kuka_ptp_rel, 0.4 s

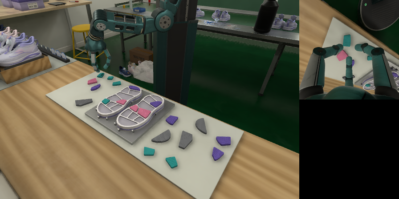R joints 87 16 85 -31 -76 -128, 51 -438 886, 1 1 -100, 74 67 1, 36, tips 0 -27 153, 23 13 152, -23 13 152. Torso joints 785. Base. Camera 934 -347 1300, -79 15 -59, 19 98 -1

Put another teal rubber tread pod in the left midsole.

PTP_REL {A1 0.83, A2 0.63, A3 -5.31, A4 -0.45, A5 4.53, A6 1.57}
GRIP(36.5)
